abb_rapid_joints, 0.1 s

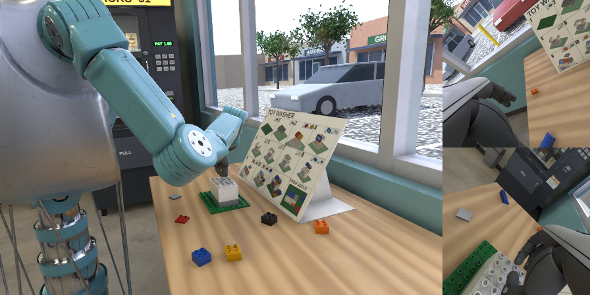R joints 22 32 -27 102 59 -70 -38, 439 -167 83, 0 0 -100, 41 91 1, 5, tips 18 33 107, 18 62 109, 7 44 75. L joints 18 -7 -27 137 -19 -115 14, 396 103 243, 0 0 -100, -100 0 0, 96, tips 15 12 123, 21 -106 124, 4 -106 125. Torso joints 318. Base. Camera -122 -809 385, 64 73 -24, 74 -67 -7
T_ROB_R: MoveAbsJ [22.5,32.4,-27.1,101.6,58.6,-69.6,-38.3], vmax, fine, tool0;
T_ROB_R: g_MoveTo 5.4;
T_ROB_R: Set_thumb [17.6,32.5,106.6];
T_ROB_R: Set_index [18.1,62.1,108.5];
T_ROB_R: Set_middle [6.6,43.7,74.6];
T_ROB_L: MoveAbsJ [18.2,-6.7,-27.0,137.0,-18.7,-115.2,14.2], vmax, fine, tool0;
T_ROB_L: g_MoveTo 96.0;
T_ROB_L: Set_thumb [15.2,12.0,123.1];
T_ROB_L: Set_index [21.2,-105.7,124.2];
T_ROB_L: Set_middle [4.1,-106.2,125.3];
Set_torso [318.4];
Set_base [0.0,0.0,0.0];

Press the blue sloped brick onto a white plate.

T_ROB_R: MoveAbsJ [22.6,32.5,-27.0,101.9,58.7,-69.9,-38.1], vmax, fine, tool0;
T_ROB_R: g_MoveTo 4.5;
T_ROB_R: Set_thumb [18.0,32.9,106.2];
T_ROB_R: Set_index [18.3,61.5,108.0];
T_ROB_R: Set_middle [6.6,43.7,74.7];
T_ROB_L: MoveAbsJ [18.1,-6.7,-27.0,137.0,-18.7,-115.1,14.2], vmax, fine, tool0;
Set_base [0.1,0.2,0.0];
